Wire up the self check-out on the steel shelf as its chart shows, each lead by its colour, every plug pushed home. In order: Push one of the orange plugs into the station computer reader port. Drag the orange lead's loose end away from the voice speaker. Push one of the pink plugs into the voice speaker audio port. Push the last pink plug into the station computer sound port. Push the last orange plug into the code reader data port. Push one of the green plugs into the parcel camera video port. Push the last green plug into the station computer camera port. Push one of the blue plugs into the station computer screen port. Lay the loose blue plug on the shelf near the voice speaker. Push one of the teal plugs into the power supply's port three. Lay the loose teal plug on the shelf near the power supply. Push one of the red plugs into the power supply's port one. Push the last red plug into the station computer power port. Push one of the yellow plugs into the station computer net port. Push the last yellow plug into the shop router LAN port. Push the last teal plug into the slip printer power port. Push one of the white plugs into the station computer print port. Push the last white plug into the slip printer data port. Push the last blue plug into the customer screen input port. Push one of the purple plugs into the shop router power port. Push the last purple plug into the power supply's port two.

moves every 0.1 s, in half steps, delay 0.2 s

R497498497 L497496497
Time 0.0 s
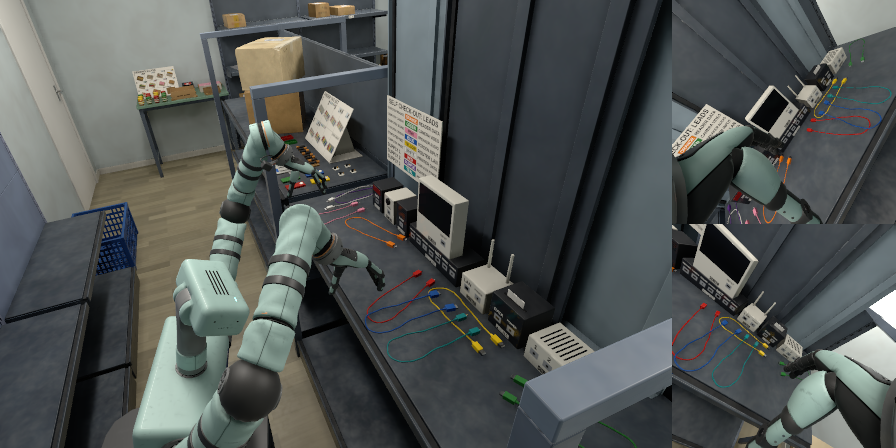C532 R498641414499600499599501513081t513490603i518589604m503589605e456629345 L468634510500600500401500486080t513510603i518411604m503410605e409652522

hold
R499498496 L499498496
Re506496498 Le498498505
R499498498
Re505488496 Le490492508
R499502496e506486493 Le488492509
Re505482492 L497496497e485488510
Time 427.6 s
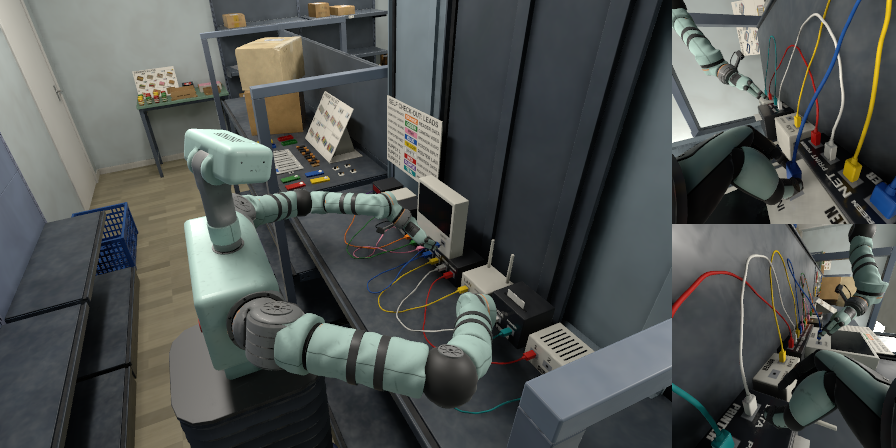C532 R582695444567570525464500593014t512520605i513558605m505536562e532635352 L561686510572564527467498594007t513475604i513448605m506463553e457662547

L510498505
L510496503
L508496503
hold
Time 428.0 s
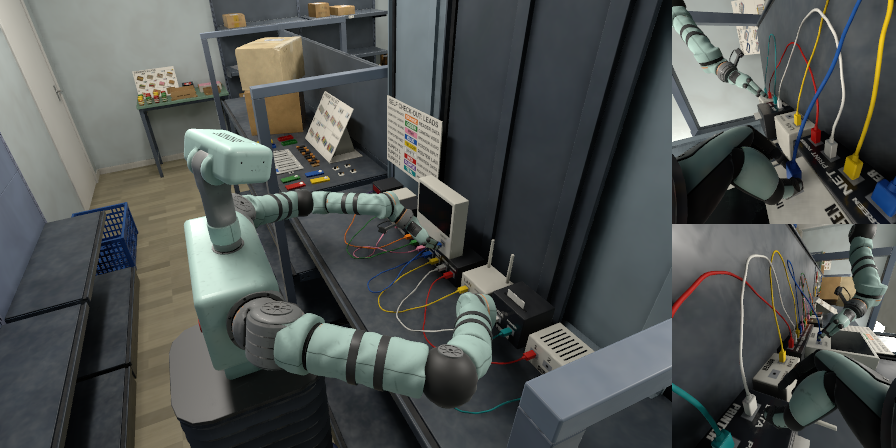C532 R582695444567570525464500593014t512520605i513558605m505536562e532635352 L563686511572564527467498594007t513475604i513448605m506463553e459662546

hold
hold
L508498505t501478491i503521491
L514498508500502500500t502475490i504523490m500499500
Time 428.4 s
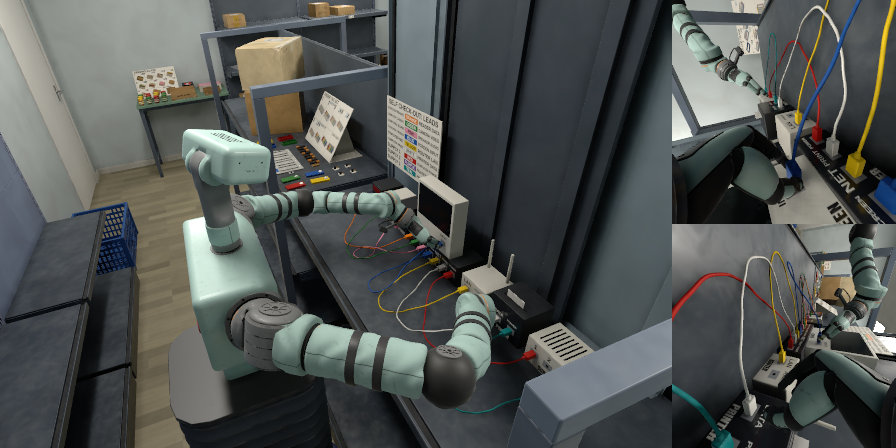C532 R582695444567570525464500593014t512520605i513558605m505536562e532636352 L564686511572564527467498594007t514475604i513448605m506463553e459662546

L516500509
L519500510502502499500i500524489
L517500511
L513500512
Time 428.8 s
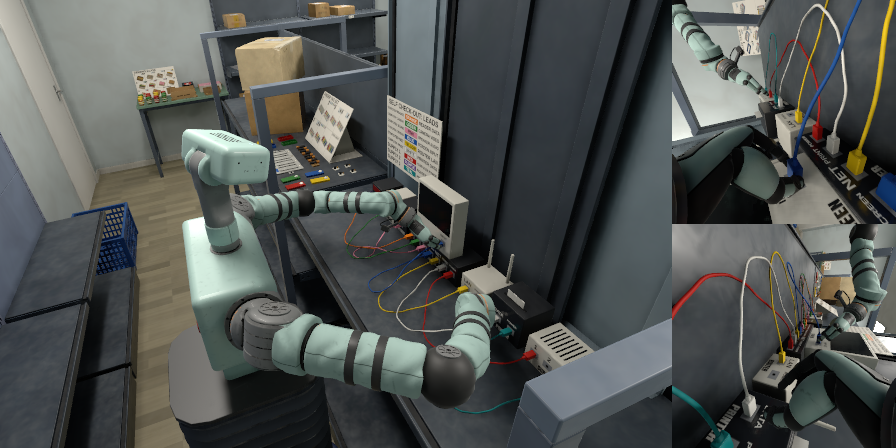C532 R581695444567570525464500593014t512520605i513558605m505536562e532636352 L565686511572565526468498595006t516474604i513448605m506462553e461661545

L513502512
L515502511
hold
L516502509
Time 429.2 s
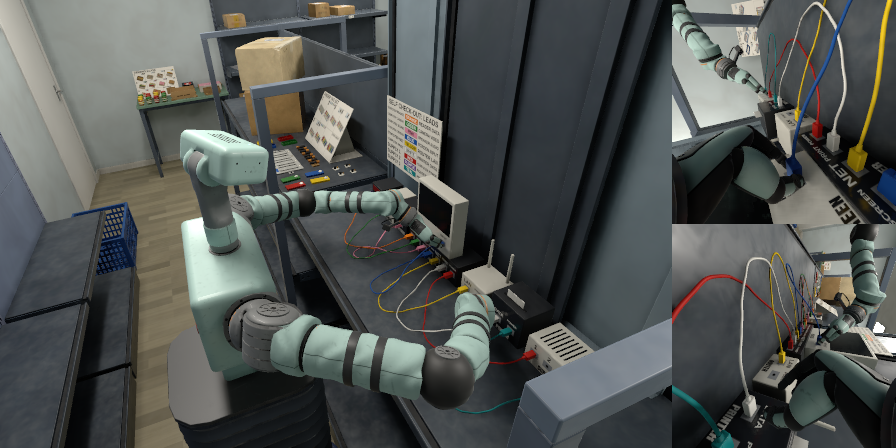C532 R581695443567570525464500593014t512520605i513558605m505536562e532636352 L566686512572564526469497595006t517473604i513448605m506462553e462661545

hold
hold
hold
L509502507t498482494i503519493
L507502506t499494498i501507498
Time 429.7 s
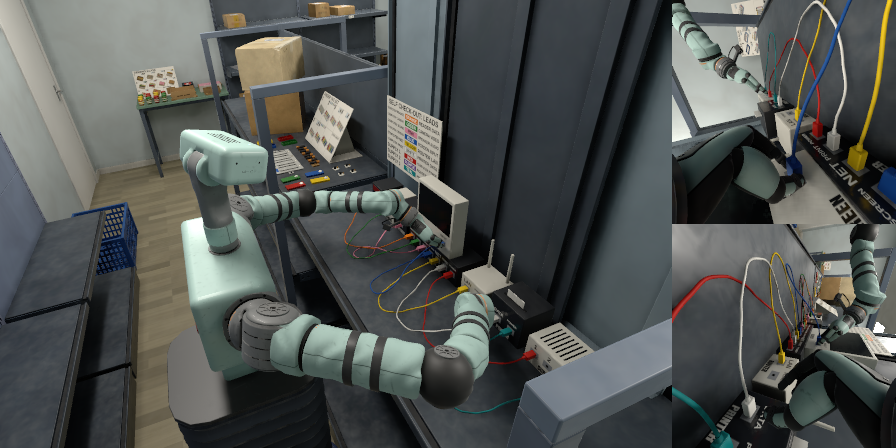C532 R581695444567570525464500593014t512520605i513558605m505536562e532636352 L566686512572564526469497595006t518473604i513448605m506462553e462661544

L504502505t500501500i500499500
Lt500501500i500499500
Lt500502500i500499500
Lt500502500i500499500
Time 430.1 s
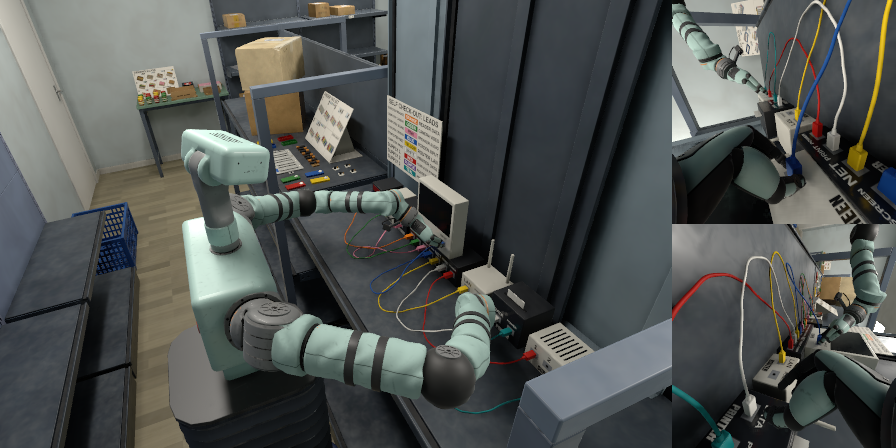C532 R582695444567570525464500593014t512520605i513558605m505536562e532636352 L567686512572564526468497595008t518475604i513446605m506462553e462661545

R496494500500500500500 Lt499505500i500495500m500500501
Lt497505500i500494500m500501504
L496494500t496504500i500494500m500502506
L490490495i499495500m499501506
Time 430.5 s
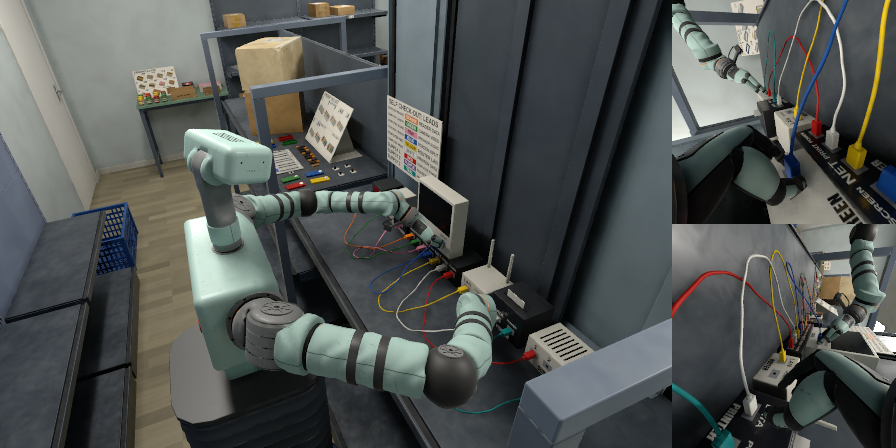C532 R582695444567570525464500593014t512520605i513558605m505536562e532635352 L567686512572564526468497595014t517479604i513442605m506462554e461661545

L480484493t497501500i499499500m499500505
L472476489499498498500i500501500m500500504
L462464485497496499500t499501501m500500502
L457458482496496500500
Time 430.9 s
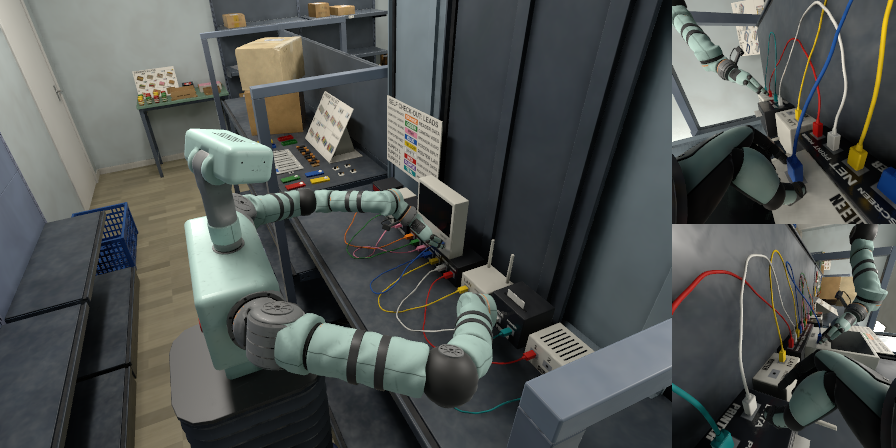C532 R582695444567570525464500593014t512520605i513558605m505536562e532635352 L564684511572564526468497595017t514481604i512438605m505463560e459660547

R496498500 L463462486496496500500m500500501
L473472491497496499500
L485484495
hold
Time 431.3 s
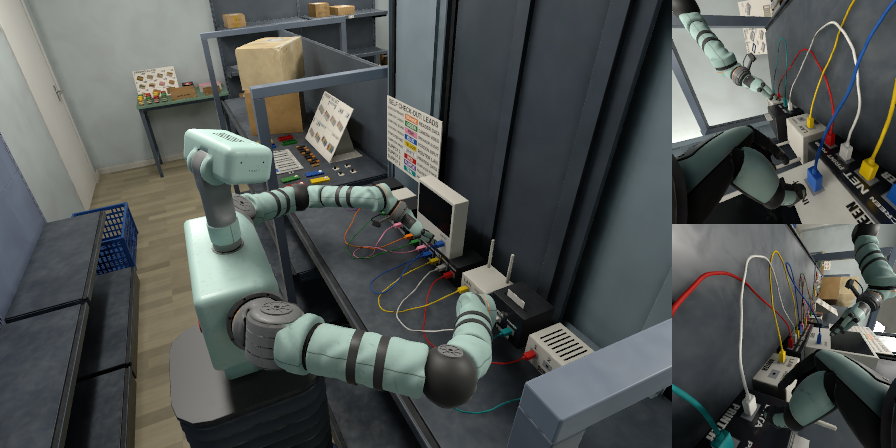C532 R582695444567570525464500593014t512520605i513558605m505536562e532635352 L557676508572564527465500594017t513482605i513439605m505464562e455658551

hold
hold
hold
Re498532494
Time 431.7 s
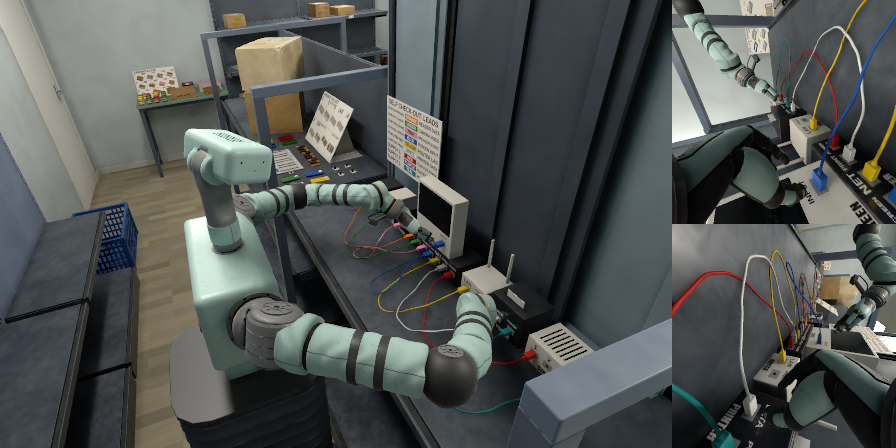C532 R582695444567570525464500593014t512520605i513558605m505536562e532636352 L556676508572564527464500593017t513482605i513439605m505464562e455657551

R496496501e490566485
Re487580488
R497496499e485578495
Re480586499
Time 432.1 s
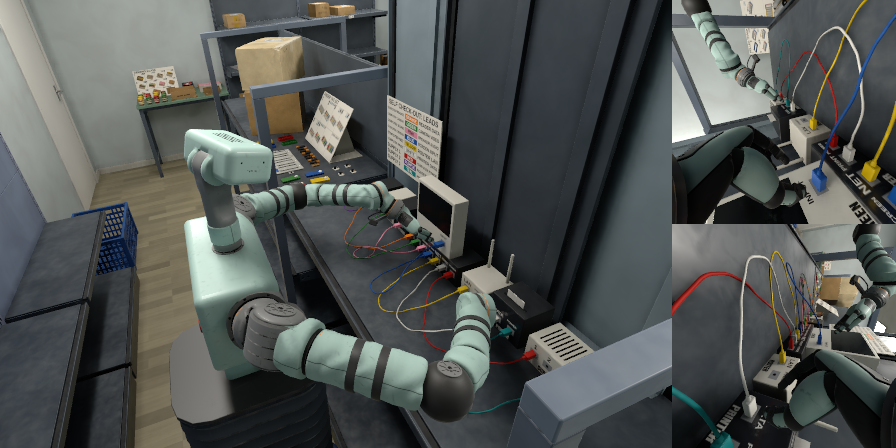C532 R582695444566570525464500593014t512520605i513558605m505536562e530646349 L556675508572564527464500593017t513482605i513439605m505464562e455657551

Re479586508
Re477586517
Re474586527
Re469586537
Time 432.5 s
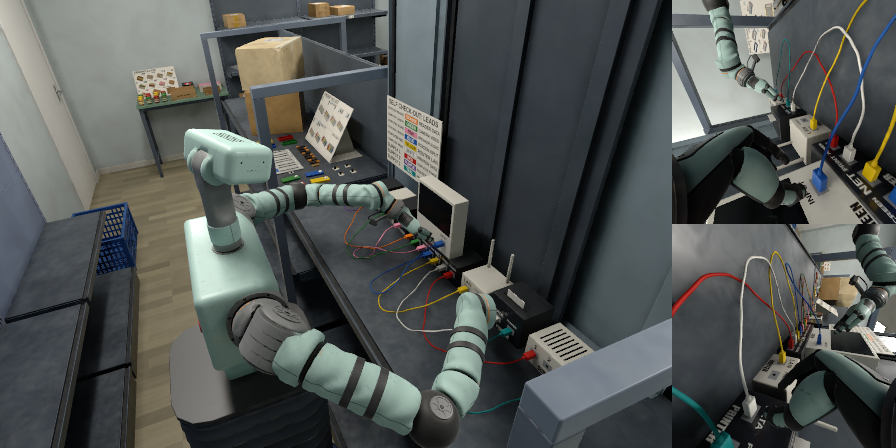C532 R582695444566571525464500593014t512520605i513558605m505536562e525665350 L556676508572564527464500593017t513482605i513439605m505464562e455657551

Re467582547
R498496501e464578558
Re464572569
R498496501e466558569
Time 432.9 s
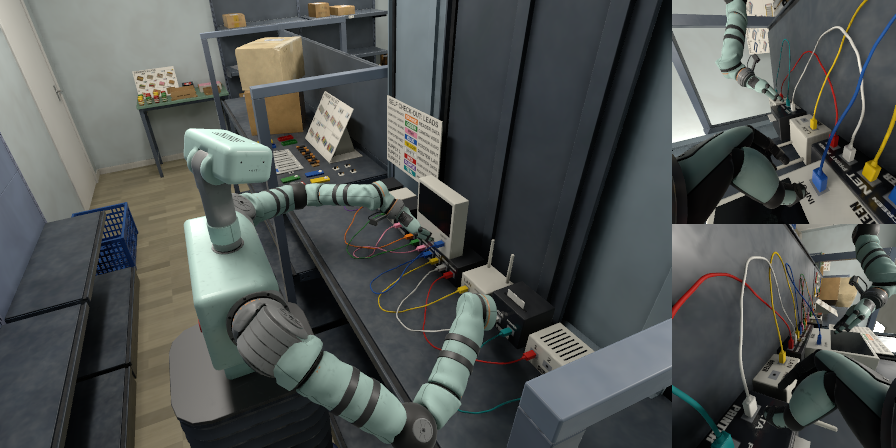C532 R582695444566571526464500593014t512520605i513558605m505536562e518683360 L556675508572564527464500593017t513482605i513439605m505464562e455657551

R498496501e480530544
hold
hold
Le503508497
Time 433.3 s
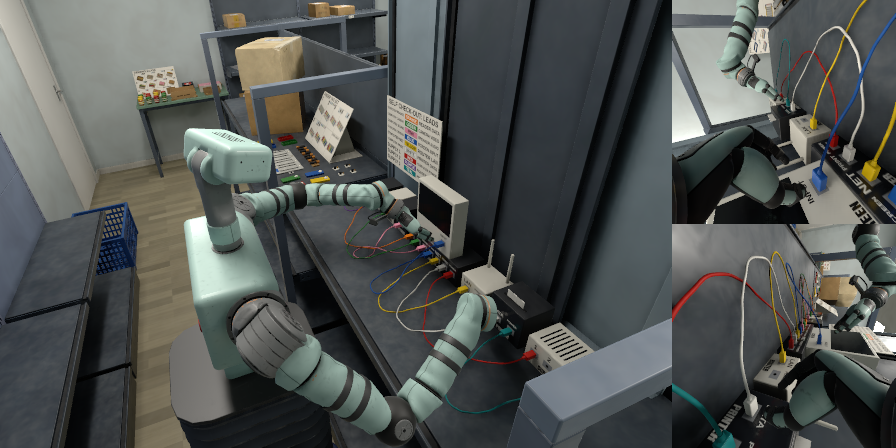C532 R582695444566571525464500593014t512520605i513558605m505536562e513690368 L556676508572564527464500593017t513482605i513439605m505464562e455657551

Le504530488
Le506560472
L499496498e509578456
Le514580446
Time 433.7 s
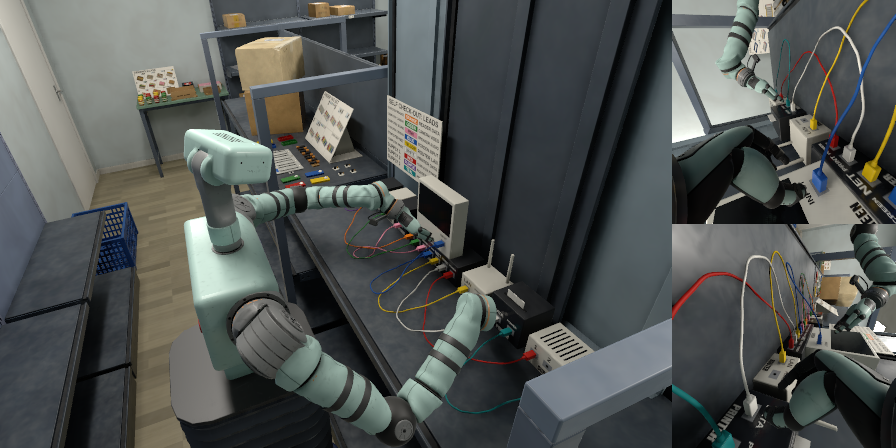C532 R582695444567570525464500593014t512520605i513558605m505536562e513690368 L556675508572564527465500594017t513482605i513440605m505464562e455664548

Le514578437
Le517572427
L497496499e521564419
L497498499e520550424
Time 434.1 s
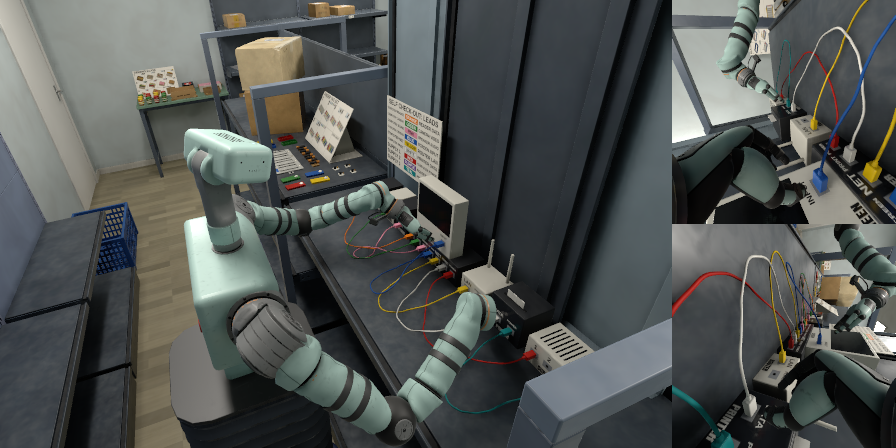C532 R582695444567570525464500593014t512520605i513558605m505536562e513690368 L556675508572564527465501594017t513482605i513440605m505464563e458681535

Le515528454
hold
hold
hold
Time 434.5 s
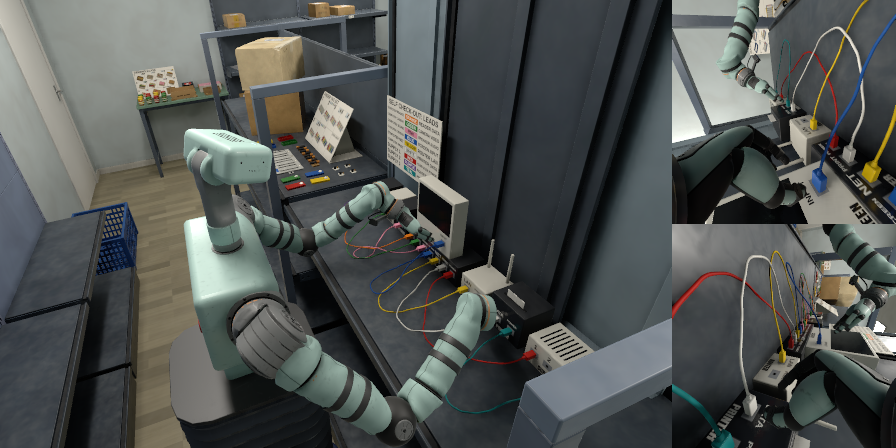C532 R582695444567570525464500593014t512520605i513558605m505536562e513690368 L556676508572564527464500593017t513482605i513440605m505464563e461688525

R497496499 L494496502
R492494490500502500500 L483492506501496502500
R486488480500504500500 L472490515499490503500
R479484463501506502500 L451486527498484505500
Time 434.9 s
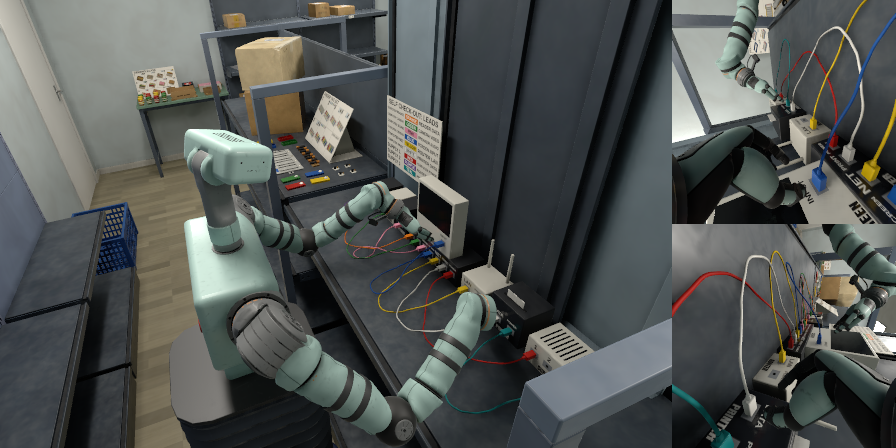C532 R581695443567570525465500594014t512520605i513558605m505536562e513691368 L554675509571564528463500593017t513482605i513440605m505464563e460687526

R476480447499506503500 L431482539497478508500t500496500i500502501
R472480438498508501500 L423482551495472508500t500495500i500504501e458504531
R472482433500508500500 L422486560495470508500i500504500e454504530
R475484428501508502500 L427492566495468508500t500495499i500505499e450502532
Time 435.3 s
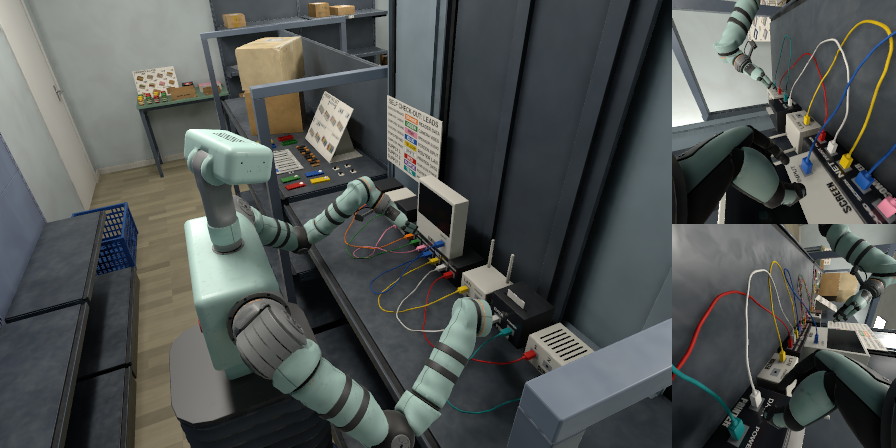C532 R577692432567571521470500595014t512520605i513558605m505536562e510691358 L541672517563568537449500586014t513479605i513441606m505464563e452689532

R479486427499508503500 L434500574497466508500t500499500i500502500e449502530
R480490426498508501500 L442506578496464506500i500501500e449504524
R482492425500508500500 L446510583495464504500e450504519
R482492424501508502500e463500452 L445512587497464503500e450506515
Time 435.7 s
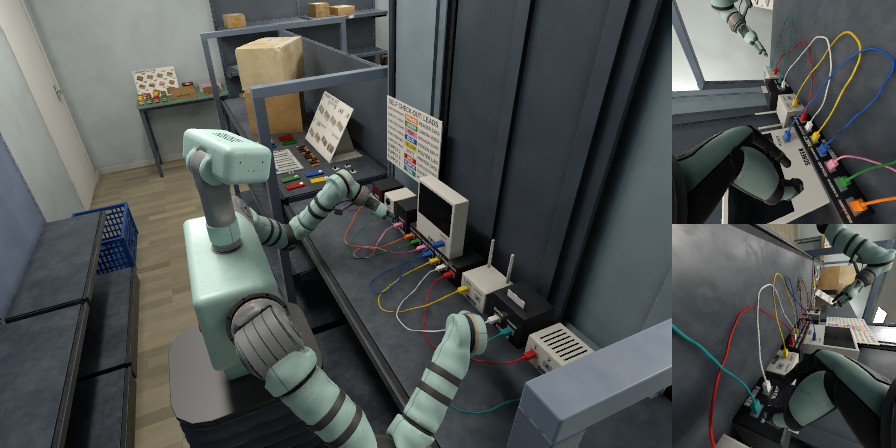C532 R571689414568571516477500597014t512520605i513558605m505536562e503691346 L525673535547573550427500568010t513476605i513444606m505464563e440690538

R482494424501508502500 L445514585497464503500e453506511
R486494428500508500500 L449516586497464503500e458506507
R488494436500508500500 L452518587497464503500e463506503
R490496452498506501500 L454518588497464503500e467506502
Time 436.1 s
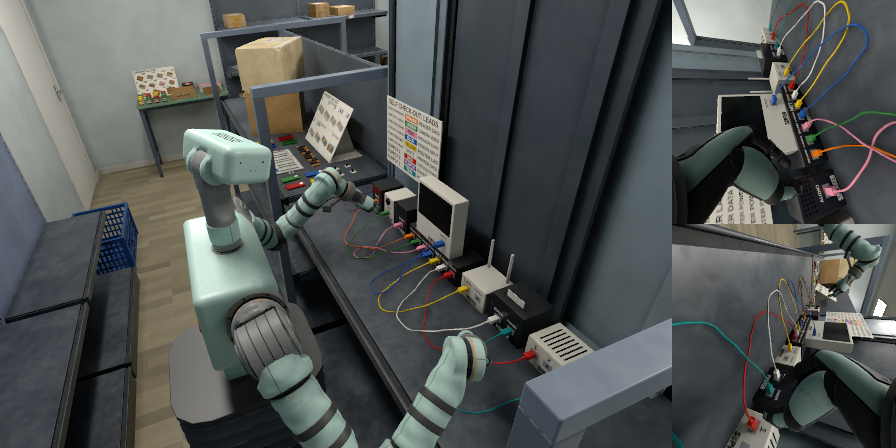C532 R568688400569571513482500598014t512520605i513558605m505536562e495691335 L515676552533575557413500549010t513477605i513445605m505464563e430691540

R494498468498504501500 L458518587498464501500e473504502
R498496484 L461522590498464501500e478504500
L464526591496464501500e485502499
L469524593496464501500e492498501
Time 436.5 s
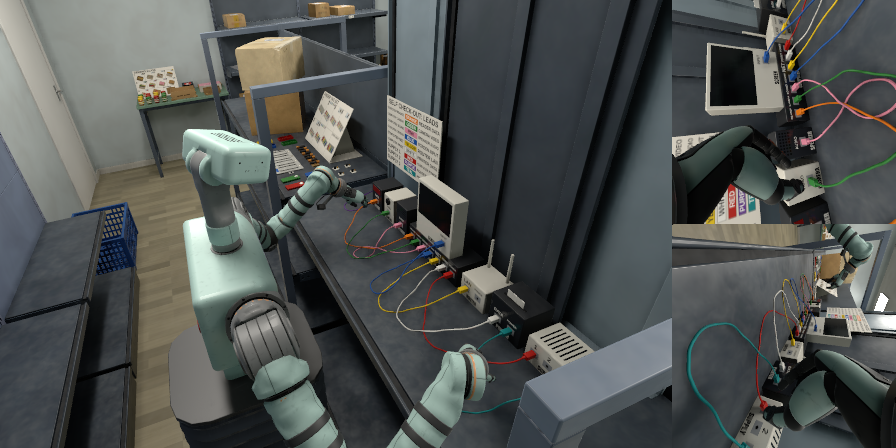C532 R567688392569572510485500599014t512520605i513558605m505536562e491690331 L505681571516577562403500525010t513477605i513445605m505464563e423692541

L472526596496466501500e500496504
R497498499 L476530595498466501500
L482534593498466501500
L487534595497466499500
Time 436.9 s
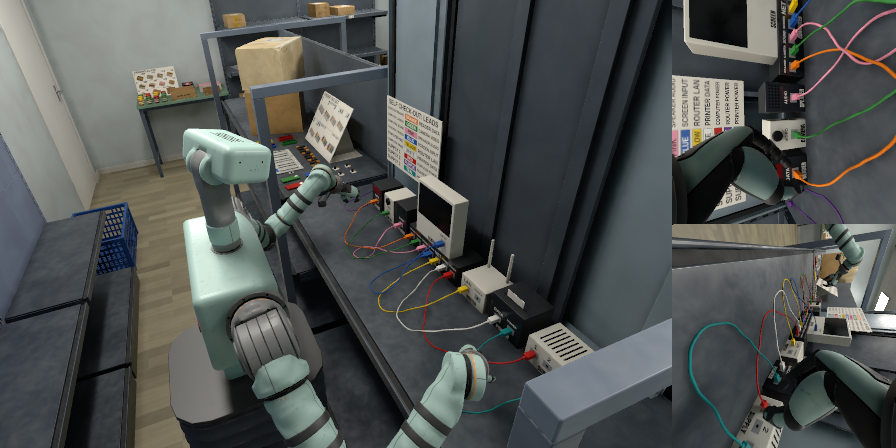C532 R567688392569572510485500599014t512520605i513558605m505536562e491690331 L499688592499579561400500499010t513477605i513445605m505464563e422691542

L491534595497468499500
L494534590497470499500
L493532584499472498500
L494522564499480498500
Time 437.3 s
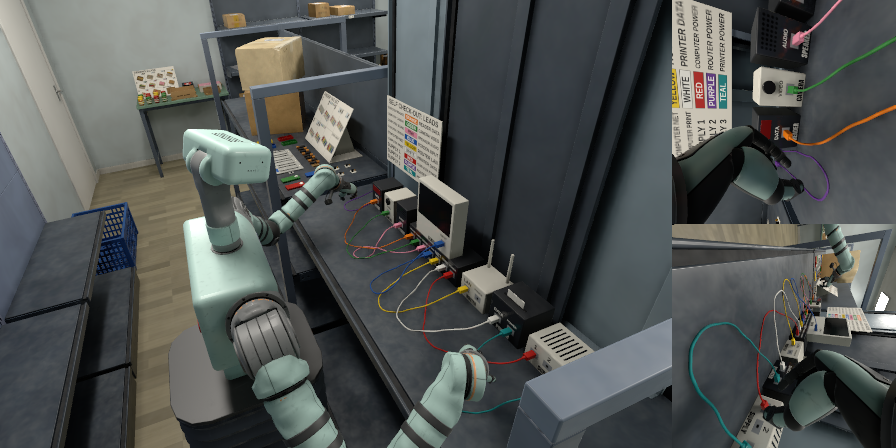C532 R567688392569572510485500599014t512520605i513558605m505536562e491690331 L497696612485581556403499475010t513477605i513445605m505464563e427687545

L498512539500486500500
L498504518
hold
hold
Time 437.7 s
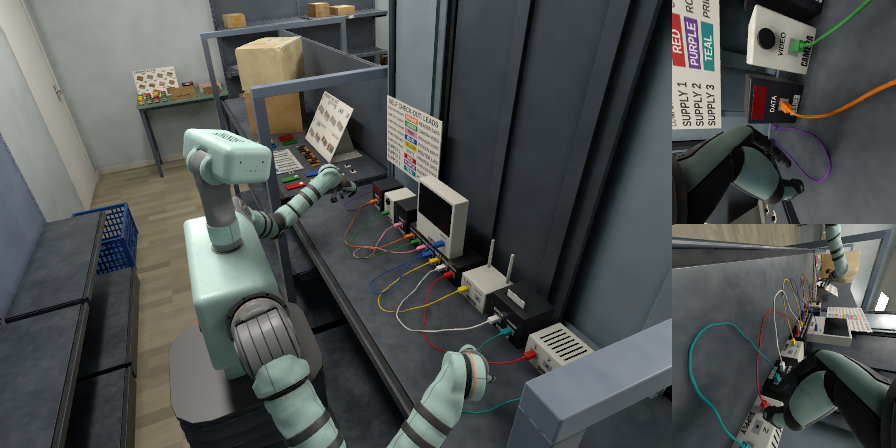C532 R567688392569572510485500599014t512520605i513558605m505536562e491690331 L496700623479582553407499464010t513477605i513445605m505464563e432683547

hold
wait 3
R500498500 L499498498
hold
L499496498
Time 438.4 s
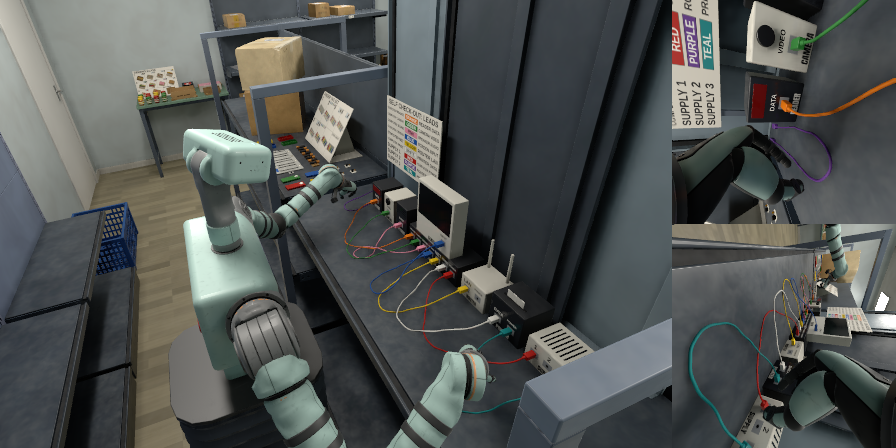C532 R567688392569572510485500599014t512520605i513558605m505536562e491690331 L496700623479582554407500464010t513477605i513445605m505464563e432683547

hold
hold
L496506501
L496520506
L493534509499502498500
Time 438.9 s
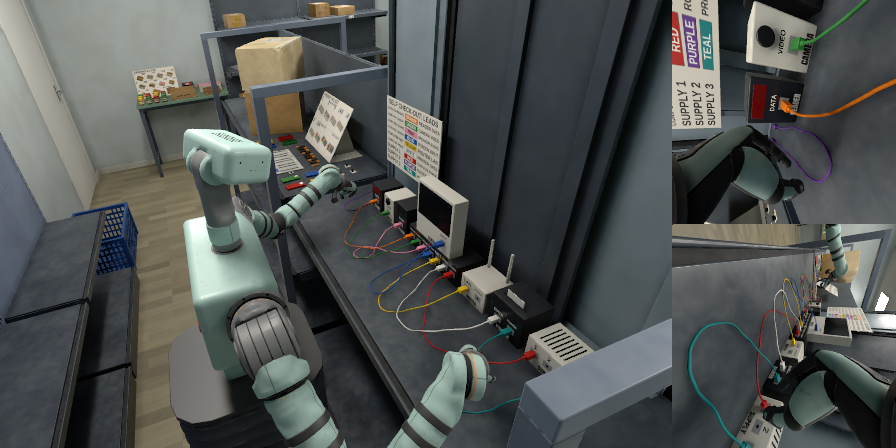C532 R568688393569572510485500599014t512520605i513558605m505536562e491690331 L497700623479582554407500464010t513477605i513445605m505464563e431683547

L492544512
L493540509
L494534507502502499500
L496526501
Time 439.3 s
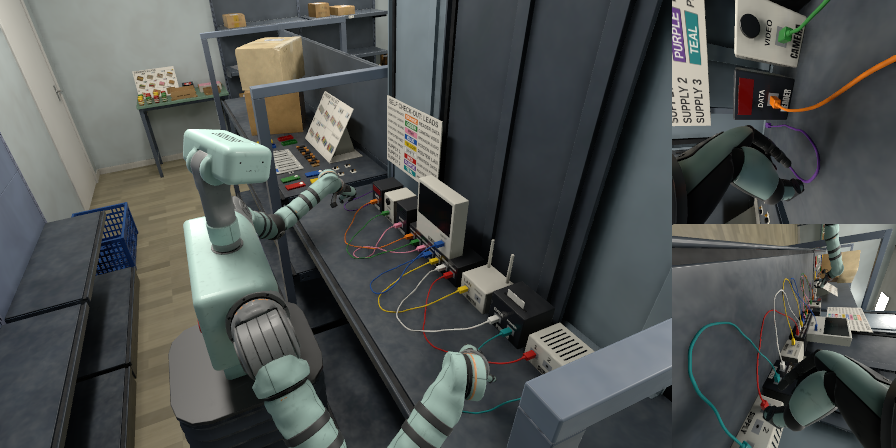C532 R568688393569572510485500599014t512520605i513558605m505536562e491690331 L496709625480582553406500465010t513477605i513445605m505464563e430684546

L497518499
L499512498
L499508498
hold
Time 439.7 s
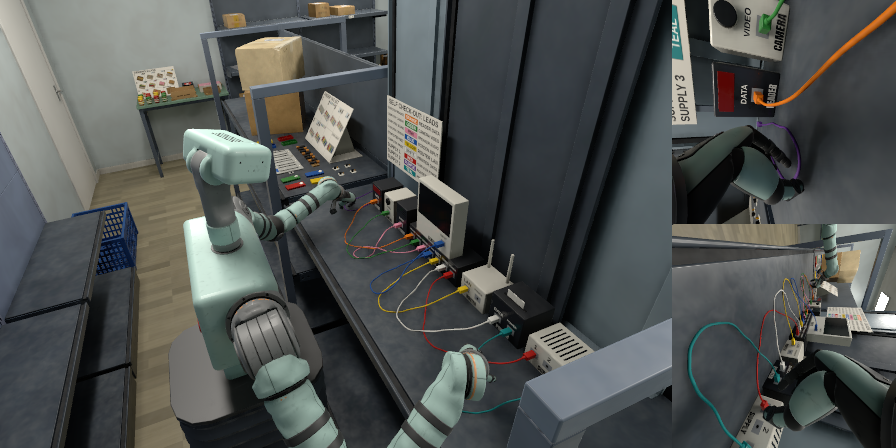C532 R568688393569572510485500599014t512520605i513558605m505536562e491690331 L495714626481582554406501466010t512477605i513445605m505464563e430685546

hold
Lt501495500i500505500
hold
Li501506500
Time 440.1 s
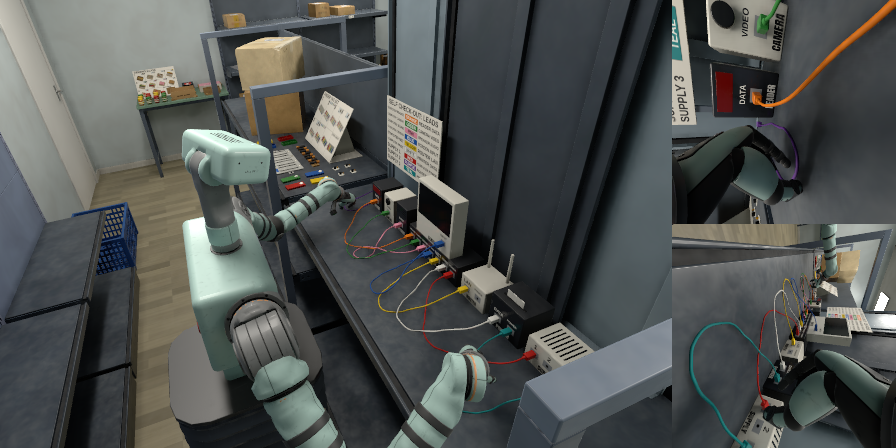C532 R567688392569572510485500599014t512520605i513558605m505536562e492690331 L495714626481581555406501466009t511476605i512445605m505464563e430685546

Lt501494500i501507500
Lt501495500i501508500
Lt501495500i501509499
L496508500t501495500i502511499
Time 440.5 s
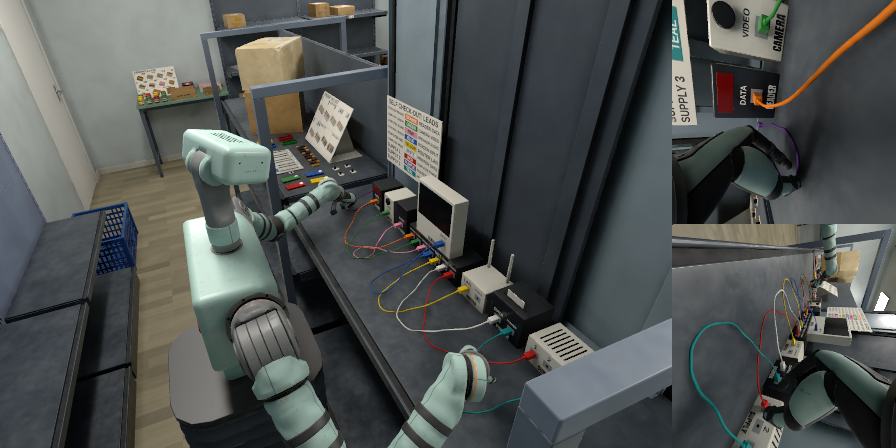C532 R568688392569572510485500599014t512520605i513558605m505536562e492690331 L496714626481581555406502466001t512469605i513448607m505464563e430685546

Lt500495500i502512498
Lt500494500
Lt501494499i502510497
Lt501495499i501506498
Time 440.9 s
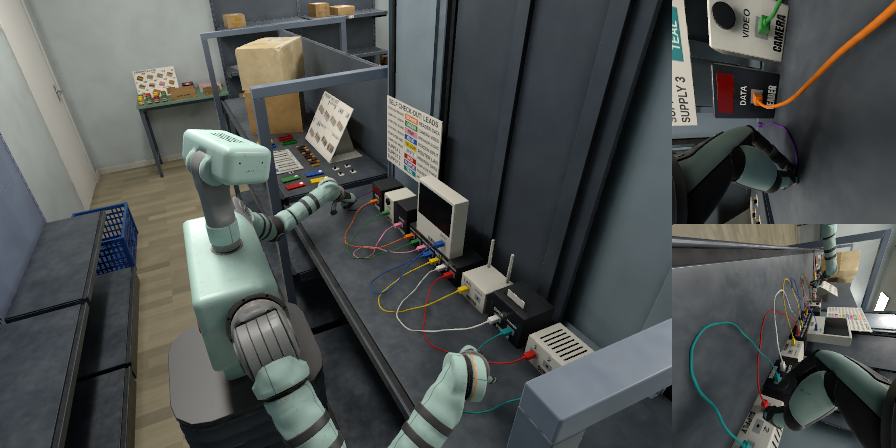C532 R568688392569572510485500599014t512520605i513558605m505536562e492690331 L496714625481581555406502466000t512465605i513453606m505464563e430685546

Lt501494498i502510497m500500499
Lt501490496i502514495m500500497
L490508497t502489495i503516494
L483506494m500500497
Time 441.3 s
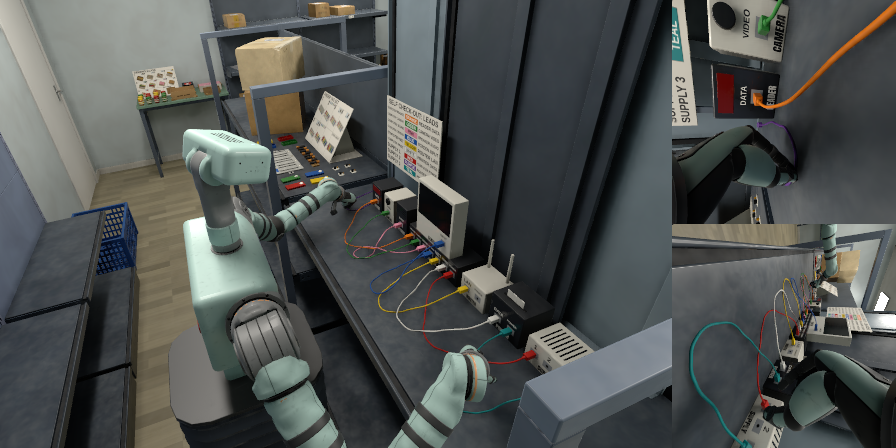C532 R568688392569572510485500599014t512520605i513558605m505536562e492690331 L496714625481581555406501466000t512461604i513454606m505464561e430685546

L472506489498498501500m500500497
L461506481498496501500
L452506475496496501500m500500497
L446506471497496503500t502491497
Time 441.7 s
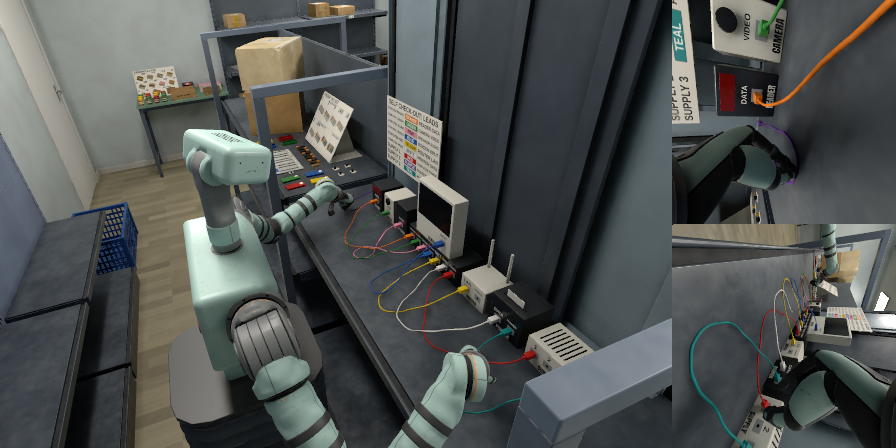C532 R568688392569572510485500599014t512520605i513558605m505536562e492690331 L490714622481582555407502464000t512461604i516456606m505464558e425688544

L445508468499496503500m500500497
L444506466498494501500e454530470
L446506465498494501500m500500498
L447506462499494503500m500499498
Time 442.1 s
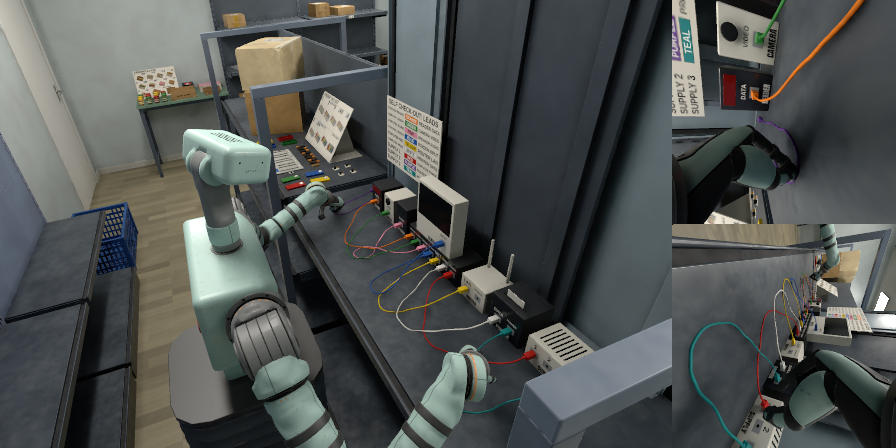C532 R568688392569572510485500599014t512520605i513558605m505536562e492690331 L480714616479582554408502462000t511461604i516456606m505463555e414694539

L450504459499494503500
L454504458499492503500
L460504456496492501500
L466504451496490501500
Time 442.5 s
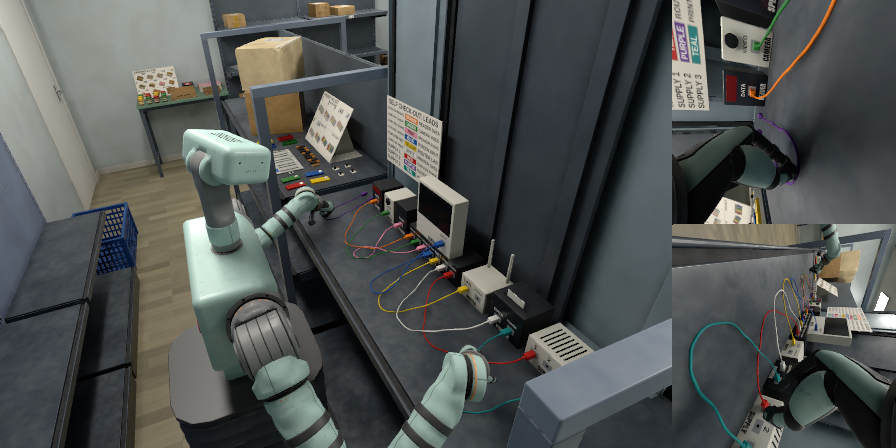C532 R568688392569572510485500599014t512520605i513558605m505536562e492690331 L469714606476582553410502457000t511461604i516456606m505463553e405699532

L473504446499490503500
L479504444499490503500
L485504444498490501500
L493504443498490501500
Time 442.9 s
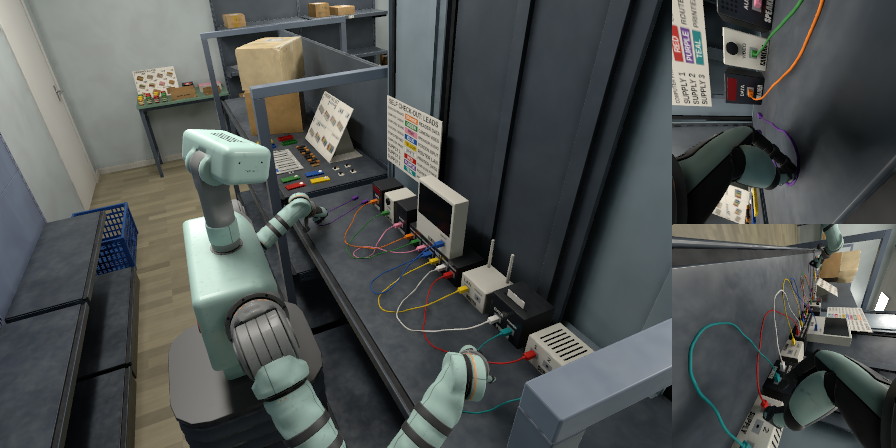C532 R567688392569572510485500599014t512520605i513558605m505536562e492690331 L465714595473582551412501452000t511461604i516456606m505462553e401704524

L499504441498490501500
L505504440498490501500
L509506439498492501500
L510506441498492501500
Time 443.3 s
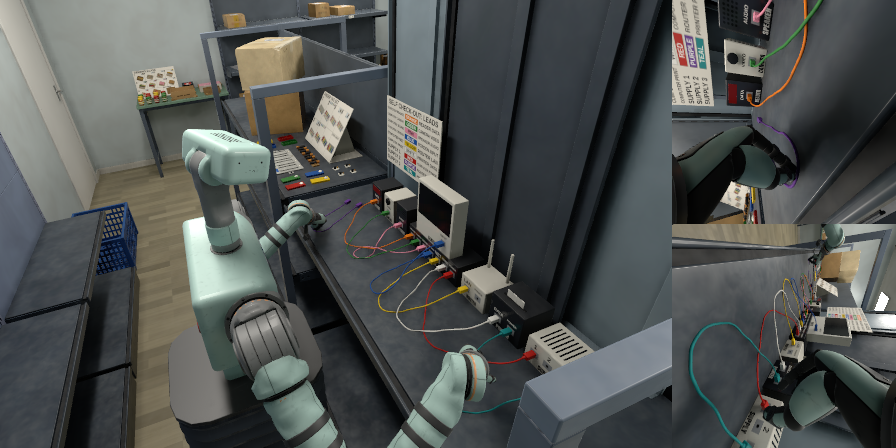C532 R567688392569572510485500599014t512520605i513558605m505536562e492690331 L465714581469582549416502445000t510461604i516457606m505462553e403709515

L512506442498492501500
L515506443498494501500
L517504444496494501500e509506479
L522506445496494501500e506502489
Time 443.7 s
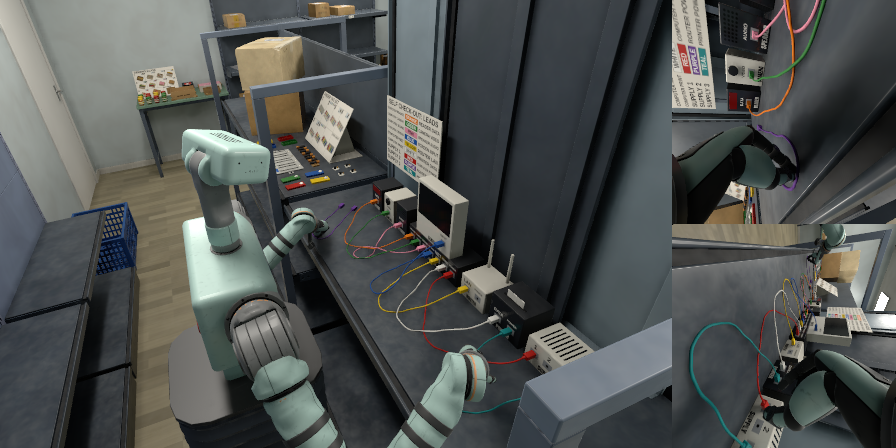C532 R567688392569572510485500599014t512520605i513558605m505536562e492690331 L467714570467582548419502442000t510461604i516457606m505462553e407712505

L522506447498494501500e509504490
L521504447498494501500e507504491
L515504456e506502493
L509504469498498501500e503500497
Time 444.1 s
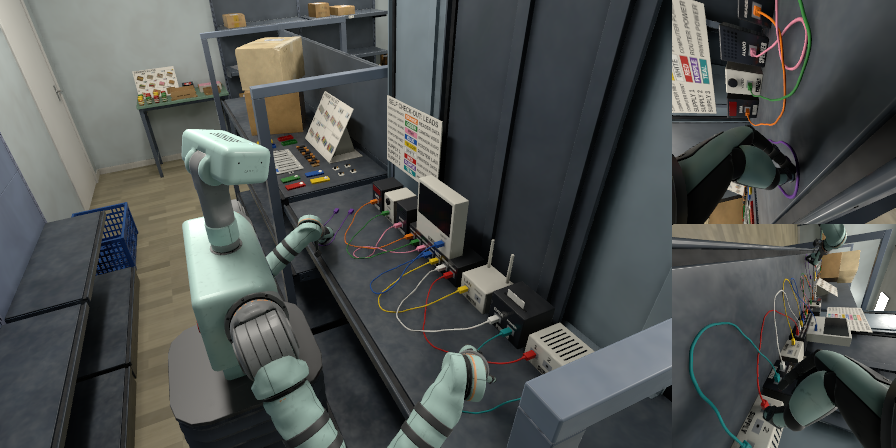C532 R567688392569572510485500599014t512520605i513558605m505536562e492690331 L472714558465582546422501438000t510461604i516457606m505462553e409713504

L504504481498498501500e502500499
L502504493
hold
hold
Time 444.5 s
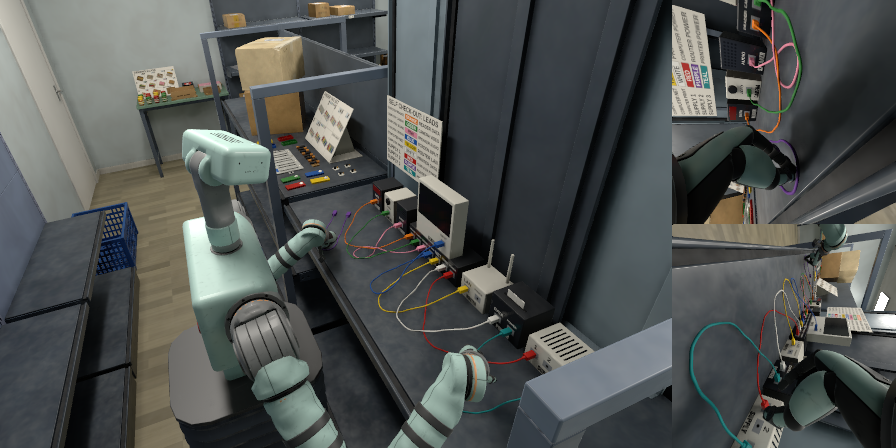C532 R567688392569572510485500599014t512520605i513558605m505536562e492690331 L474714554464582545422501437000t510461604i516457605m505462553e409713503

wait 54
L499498498
L499492498
L499478503498502501500t504495498i500508497m500500502
L500464511501504502500t503501500i498503499m500501506e515496518
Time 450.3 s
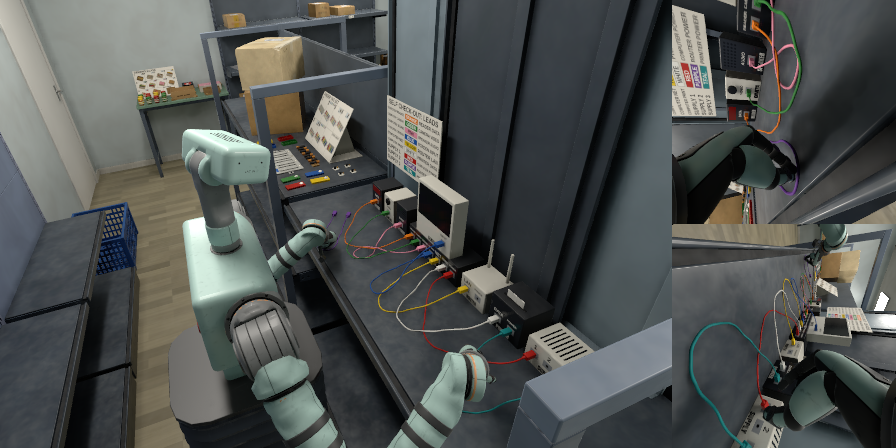C532 R568688392569572510485500599014t512520605i513558605m505536562e492690331 L474713553464582545422501437000t510461604i516457605m505462553e410713503

L501458525503512501500t503510501i498494500e509490540
L501456542503520501500t502515501i497487500m500500505e500486551
R496496501 L501462559503528503500t502517500i498482500m500500505
L503468570503532503500i499486499
